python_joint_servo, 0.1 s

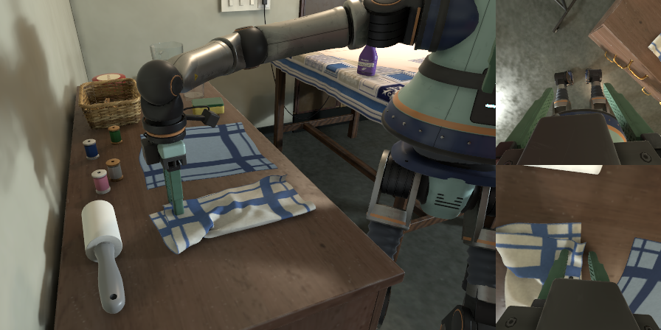R joints 64 64 -61 66 -104 93 -140, 464 -515 14, -3 -2 -100, -65 -76 4, 31. L joints 127 10 -95 92 -54 90 -98, 344 -18 257, 0 0 -100, 0 -100 0, 80. Torso joints 330. Camera 900 -176 398, -80 -35 -50, -40 92 -1
right.servo_j([1.124, 1.111, -1.062, 1.154, -1.812, 1.615, -2.439])
right.gripper.move(0.031)
left.servo_j([2.213, 0.166, -1.653, 1.614, -0.938, 1.577, -1.717])
left.gripper.move(0.080)
torso.move(0.330)

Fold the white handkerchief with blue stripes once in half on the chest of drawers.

right.servo_j([1.125, 1.102, -1.066, 1.148, -1.816, 1.613, -2.436])
right.gripper.move(0.032)
left.servo_j([2.213, 0.164, -1.653, 1.610, -0.938, 1.579, -1.719])
